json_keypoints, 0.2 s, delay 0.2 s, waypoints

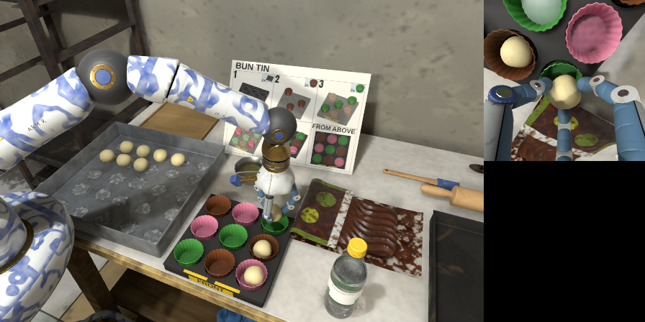R 452 -457 75, 0 1 -100, 100 8 0, 36, tips 0 -25 147, 23 13 147, -23 14 146. Base. Camera -77 -647 706, 68 35 -64, 44 -90 -3
{"arm": {"points": [452.2, -457.8, 195.5, 424.1, -459.4, 75.5, 480.4, -454.8, 75.5], "thumb": [0.0, -25.2, 146.7], "index": [22.9, 13.4, 146.6], "middle": [-23.4, 13.6, 146.5]}, "base": [0.0, 0.0, 0.000]}

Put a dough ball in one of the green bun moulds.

{"arm": {"points": [451.8, -459.6, 176.1, 426.0, -462.2, 55.9, 479.2, -457.9, 56.3], "thumb": [0.0, -23.5, 146.0], "index": [21.3, 12.6, 146.3], "middle": [-21.4, 12.6, 145.5]}, "base": [0.0, 0.1, 0.000]}
